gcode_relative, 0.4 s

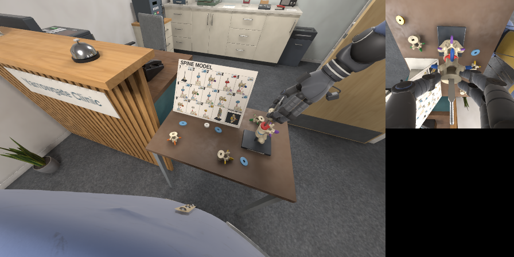R 599 -104 223, -4 40 -92, -100 -6 2, 38, tips 0 -31 177, 15 31 178, -15 30 178. Base. Camera 124 27 575, 57 27 -78, 43 -90 -1

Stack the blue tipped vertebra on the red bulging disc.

G91 G1 X-0.1 Y-0.9 Z-10.0 A0.0 B0.0 C0.0 S23.6
